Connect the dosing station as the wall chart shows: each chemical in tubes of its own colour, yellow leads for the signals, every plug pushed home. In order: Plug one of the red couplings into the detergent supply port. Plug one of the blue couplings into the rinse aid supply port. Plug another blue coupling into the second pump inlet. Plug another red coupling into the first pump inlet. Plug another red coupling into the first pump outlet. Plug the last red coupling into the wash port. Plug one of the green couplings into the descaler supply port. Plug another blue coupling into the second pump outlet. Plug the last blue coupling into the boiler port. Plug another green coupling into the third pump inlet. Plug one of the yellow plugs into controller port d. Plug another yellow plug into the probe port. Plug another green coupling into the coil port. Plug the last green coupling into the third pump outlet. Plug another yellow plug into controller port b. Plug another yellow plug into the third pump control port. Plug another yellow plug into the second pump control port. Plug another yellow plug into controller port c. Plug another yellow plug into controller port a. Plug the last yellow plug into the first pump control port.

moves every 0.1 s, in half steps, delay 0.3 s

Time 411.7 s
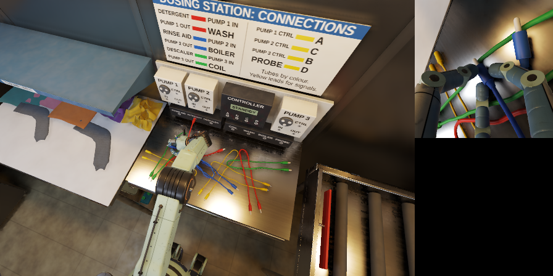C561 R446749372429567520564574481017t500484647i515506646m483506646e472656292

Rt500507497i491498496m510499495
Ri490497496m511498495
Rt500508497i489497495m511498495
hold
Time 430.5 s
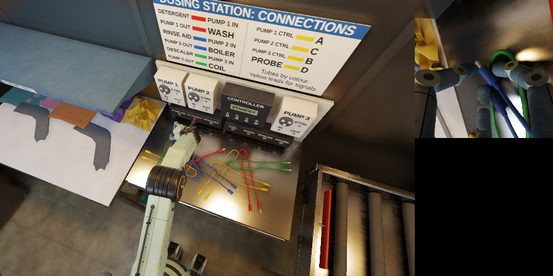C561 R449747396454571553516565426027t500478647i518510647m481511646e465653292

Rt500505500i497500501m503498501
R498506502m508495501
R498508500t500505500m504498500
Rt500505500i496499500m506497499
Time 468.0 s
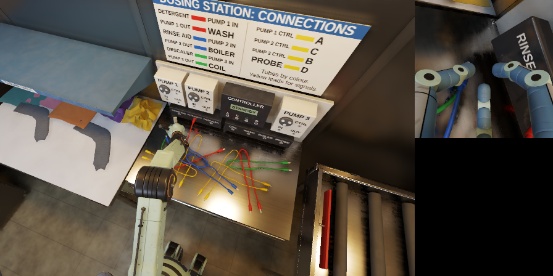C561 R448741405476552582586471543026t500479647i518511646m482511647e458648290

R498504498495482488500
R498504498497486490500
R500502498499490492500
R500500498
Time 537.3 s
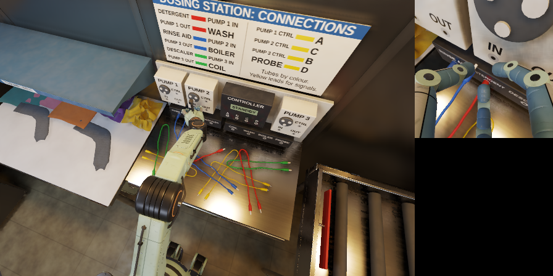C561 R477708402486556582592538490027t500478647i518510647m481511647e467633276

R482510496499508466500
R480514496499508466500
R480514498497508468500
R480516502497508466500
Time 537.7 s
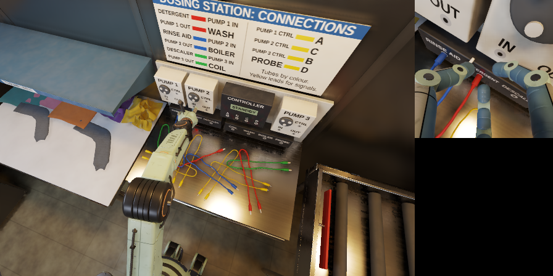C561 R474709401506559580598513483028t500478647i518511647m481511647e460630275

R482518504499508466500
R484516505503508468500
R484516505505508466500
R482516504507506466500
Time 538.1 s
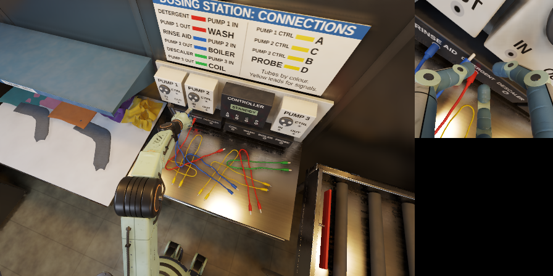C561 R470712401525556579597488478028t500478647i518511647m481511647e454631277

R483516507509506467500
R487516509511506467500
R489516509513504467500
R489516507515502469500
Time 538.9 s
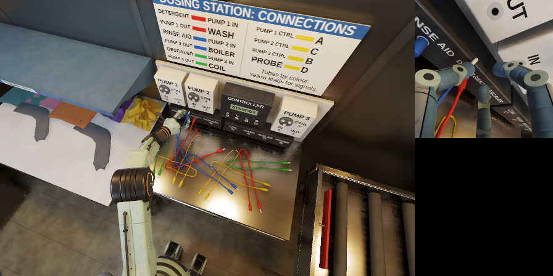C561 R465718403553526581578448465028t500478647i519511647m481511647e443643288

R500504504509500487500
R500504502507500491500
hold
hold
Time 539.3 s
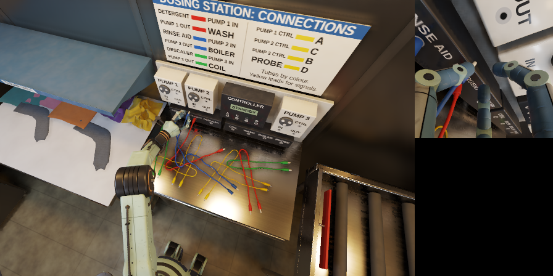C561 R465720405556509582569439460028t500478647i519511647m481511647e441652293

hold
R500500500
hold
R502506502
R502510504500500498500
R503514506
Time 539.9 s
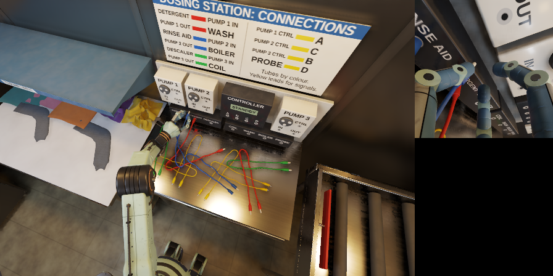C561 R465720405556505583567438458028t500478647i519511647m481511647e440654294

R503518506
R503520506
R505520506
R505518506502500498500
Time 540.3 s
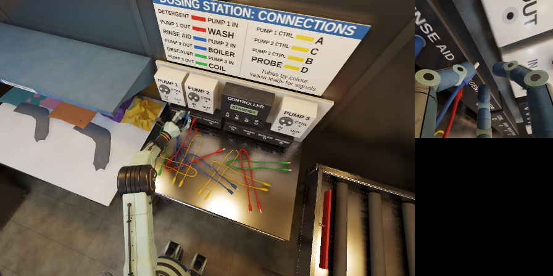C561 R465722406556504583566438458028t500478647i519511647m481511647e440656295

R503518506
R501512506
R502510504
hold
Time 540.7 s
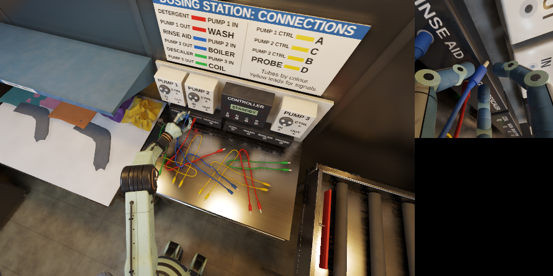C561 R466726407556504583566438458028t500478647i519511647m481511647e441660297

hold
Rt500500499
hold
hold
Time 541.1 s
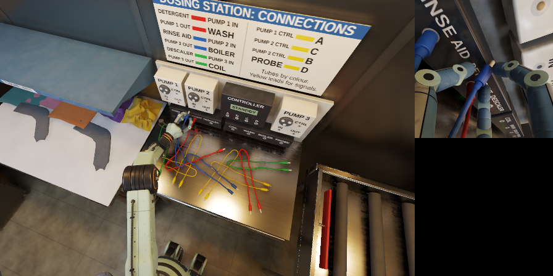C561 R467728408556503583566438458028t500478647i519511647m481511647e441662298

hold
Rt500504500i495497499m504497500
hold
Ri495497500m504497500
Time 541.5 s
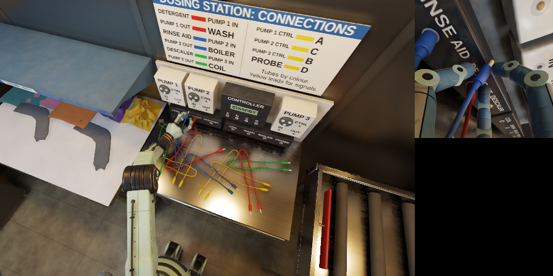C561 R467728408556503583566438458028t500478646i519511647m481511647e441662298

Rt500504501i497498500m505498500
Ri499500500m504498500
Rt500501500i498499499m501500499
Rt500502498i494496497m504498497
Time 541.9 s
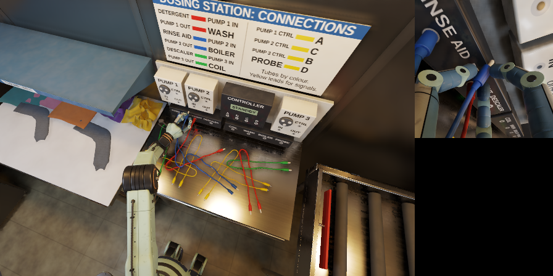C561 R467728408556503583566438458019t500482646i514508647m485508647e441662298

Rt500503498i493495497m505497497
Rt500504498m505497498
Rt500505498
R500498498
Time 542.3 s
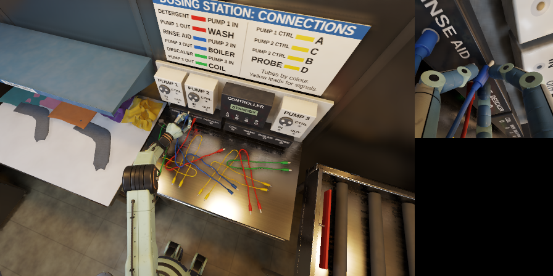C561 R467728408556503583566438458014t500483646i513508646m488507646e441662298

hold
R498496498t500504498
R498496496
R498496496
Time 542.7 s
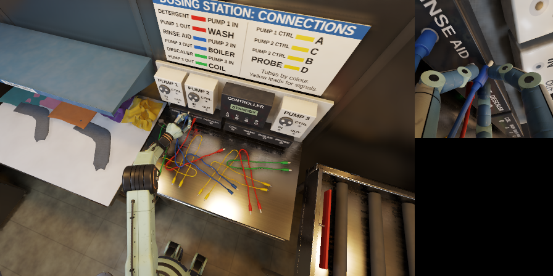C561 R467728408556503583566438458013t500484646i512507646m488507646e441662298

hold
R498498500
hold
hold
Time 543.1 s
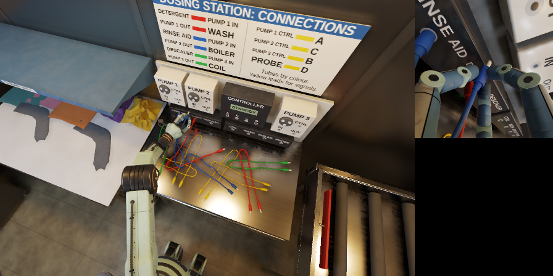C561 R466727407556503583566438458012t500484646i511507646m488507646e441661297

hold
R500496498502496504500
R501494494503492510500i496496498m503496499
R501492490505488516500
R501488488506484521500
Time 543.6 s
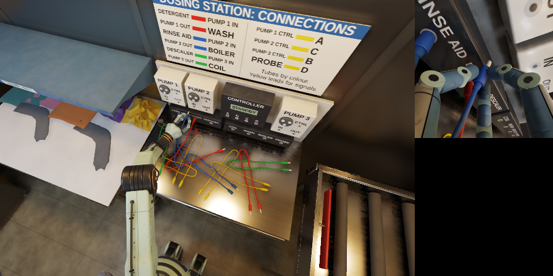C561 R466727407556503583566438458012t500484646i511507646m488507646e441661297

R505486488508482525500
R507484489508482527500
R507482489506482529500
R507482489505484531500
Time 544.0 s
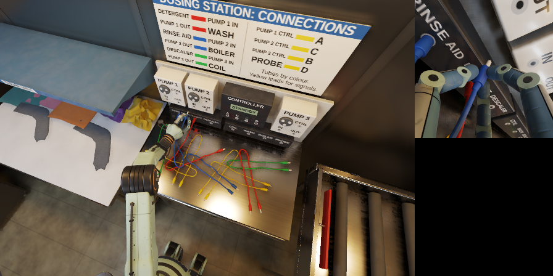C561 R466725405548506587576447462012t500484646i511506646m488506646e443655295

R509480489505486531500
R509480489503486530500
R513478489503486532500
R513478489503486532500
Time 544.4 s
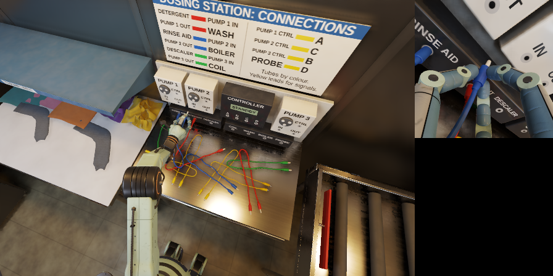C561 R467722403535510593590467470012t500484646i511506646m488506647e449647290

R515478491501488532500i498497498m504497497
R515478493499488534500
R515478493499488534500
R517480493499490534500
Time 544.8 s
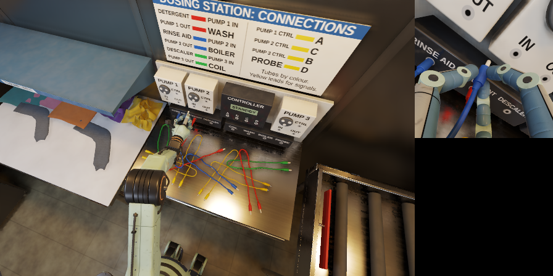C561 R469717401522514597597491479012t500484646i510506646m488506647e454641286

R516482497495490534500
R516480499493490534500
R516482499493492534500
R514486501491494531500m504496498
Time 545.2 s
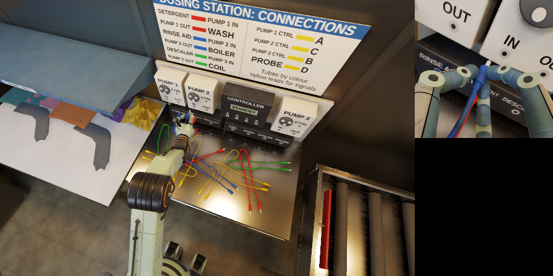C561 R472713399510518598598516487012t500484646i511506646m488506646e459636281

R510488503492496525500
R508492505492498521500t500505498i498498499
R506498504493498515500
R502498504495498510500
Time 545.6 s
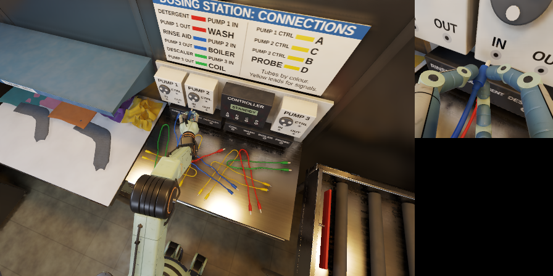C561 R475709399499525597592539491012t500484646i511506646m488506646e463633277

R500500500497500506500
hold
R500500500
hold
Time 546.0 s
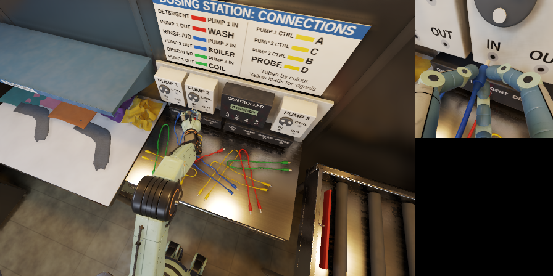C561 R476708400494529595586549490012t500484646i511506646m488506646e465632277

hold
hold
hold
hold
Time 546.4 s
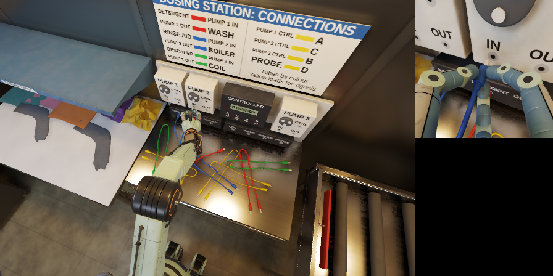C561 R476708400494529595586550490012t500484646i511506646m488506646e465632277

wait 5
R501498506496506502500
R505498512494512503500
R503498508494510501500
hold
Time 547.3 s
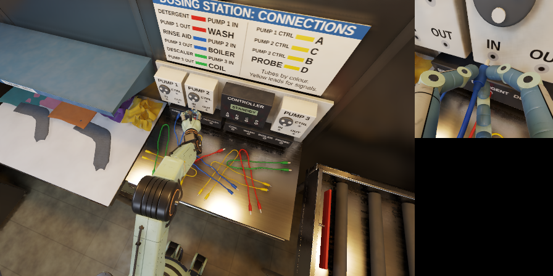C561 R476708400494529595586550490012t500484646i511506646m488506646e465632277

R500498500500500500500
hold
hold
hold
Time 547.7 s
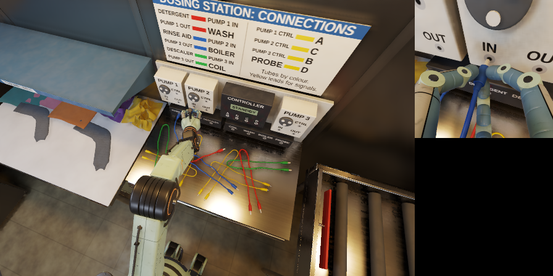C561 R476708402499533594585551483012t500484646i511505646m488506646e463632277

Ri499499500m505495497
hold
hold
hold
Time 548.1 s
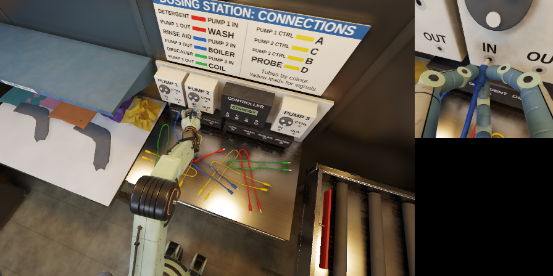C561 R476708402499532595584551483012t500484646i511505646m488506646e463632277

hold
hold
hold
hold
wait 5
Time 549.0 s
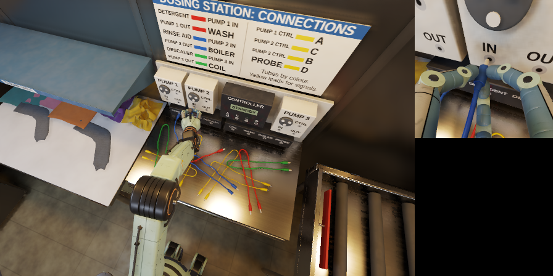C561 R476708402499532595584551483012t500484646i511506646m488506646e463632277

hold
hold
hold
Ri497499499
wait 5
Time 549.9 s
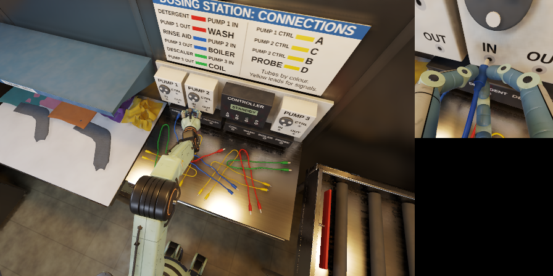C561 R476708402499532595584551483012t500484646i511506646m488506646e463632277

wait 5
R502500500498504500500
R502500502498508502500
R502500504498506502500
R501502506
R501500508
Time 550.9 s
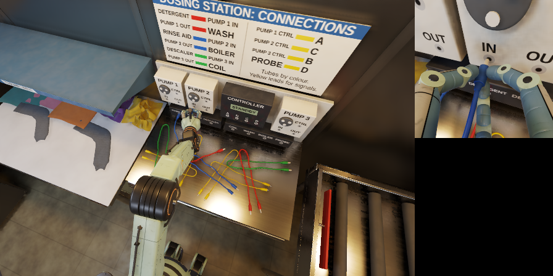C561 R477708402500533594584551482012t500484646i511506646m488506646e463632277

R503500510
R503500510
R503500510
R503500508i498497498m506495496
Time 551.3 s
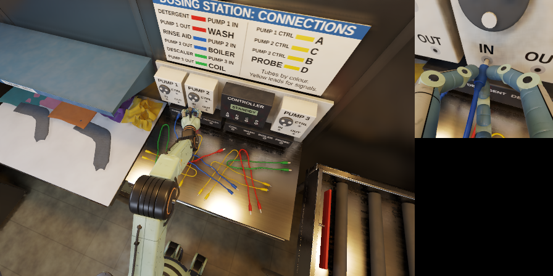C561 R477708403502534594583551479012t500484646i511506646m488506646e463632277

Ri497497498m507494496
Rt499506498i496496498m508494495
Rt499506498
Rt499509496i492494495m511492493
